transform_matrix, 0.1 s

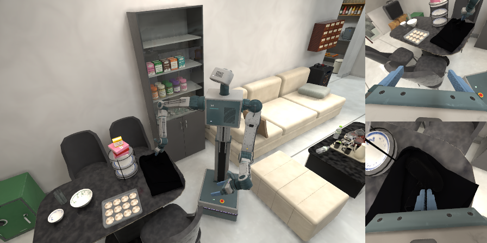R 198 -649 845, 5 -48 -87, -97 20 -16, 4. L 665 27 1099, 1 -83 -56, -94 19 -29, 110. Camera 1448 114 2162, -79 -28 -55, -28 96 -8
right matrix: -0.253 -0.966 0.047 0.198 -0.852 0.200 -0.483 -0.649 0.458 -0.162 -0.874 0.845; gripper: 0.004
left matrix: -0.345 -0.939 0.005 0.665 -0.530 0.190 -0.826 0.027 0.775 -0.287 -0.563 1.099; gripper: 0.110

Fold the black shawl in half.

right matrix: -0.152 -0.988 -0.012 0.178 -0.849 0.137 -0.511 -0.646 0.507 -0.068 -0.859 0.855; gripper: 0.000
left matrix: -0.345 -0.938 0.006 0.665 -0.530 0.190 -0.826 0.027 0.775 -0.288 -0.563 1.100
